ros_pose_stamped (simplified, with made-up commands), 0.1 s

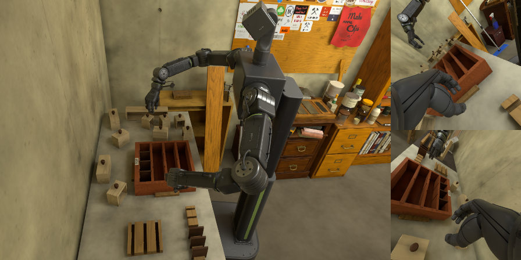R 526 -162 231, 0 0 -100, 36 93 1, 30, tips 13 18 105, 20 61 105, 5 61 105, -8 34 55, -18 33 50. L 365 297 137, 3 -2 -100, -17 99 -3, 26, tips 13 -20 104, 20 -58 106, 6 -59 105, -8 -33 55, -18 -32 50. Base. Camera 338 1079 1068, -3 -79 -61, -100 -2 9
right_pose: {position: {x: 0.5257, y: -0.1624, z: 0.2306}, orientation: {x: 0.182, y: 0.983, z: 0.003, w: 0.002}}
right_gripper: {position: 0.0303}
right_thumb: {thumb_x: 0.0126, thumb_y: 0.0178, thumb_z: 0.1048}
right_index: {index_x: 0.0197, index_y: 0.0606, index_z: 0.1051}
right_middle: {middle_x: 0.0053, middle_y: 0.0608, middle_z: 0.1053}
right_ring: {ring_x: -0.0082, ring_y: 0.0338, ring_z: 0.0554}
right_little: {little_x: -0.0180, little_y: 0.0330, little_z: 0.0500}
left_pose: {position: {x: 0.3647, y: 0.2970, z: 0.1367}, orientation: {x: -0.085, y: 0.996, z: -0.013, w: 0.013}}
left_gripper: {position: 0.0263}
left_thumb: {thumb_x: 0.0126, thumb_y: -0.0197, thumb_z: 0.1045}
left_index: {index_x: 0.0204, index_y: -0.0584, index_z: 0.1055}
left_middle: {middle_x: 0.0055, middle_y: -0.0586, middle_z: 0.1052}
left_ring: {ring_x: -0.0084, ring_y: -0.0334, ring_z: 0.0553}
left_little: {little_x: -0.0181, little_y: -0.0324, little_z: 0.0503}
base: {forward: 0.0000, left: 0.0000, turn_left: 0.000}

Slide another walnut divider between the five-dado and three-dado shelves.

right_pose: {position: {x: 0.5258, y: -0.1623, z: 0.2306}, orientation: {x: 0.182, y: 0.983, z: 0.002, w: 0.002}}
right_gripper: {position: 0.0304}
right_thumb: {thumb_x: 0.0127, thumb_y: 0.0171, thumb_z: 0.1045}
right_middle: {middle_x: 0.0061, middle_y: 0.0606, middle_z: 0.1053}
right_ring: {ring_x: -0.0083, ring_y: 0.0338, ring_z: 0.0546}
right_little: {little_x: -0.0178, little_y: 0.0330, little_z: 0.0501}
left_pose: {position: {x: 0.3166, y: 0.3684, z: 0.1360}, orientation: {x: -0.089, y: 0.996, z: -0.006, w: 0.006}}
left_gripper: {position: 0.0258}
left_thumb: {thumb_x: 0.0127, thumb_y: -0.0196, thumb_z: 0.1045}
left_ring: {ring_x: -0.0084, ring_y: -0.0333, ring_z: 0.0552}
left_little: {little_x: -0.0179, little_y: -0.0324, little_z: 0.0503}
base: {forward: -0.0002, left: 0.0000, turn_left: 0.000}
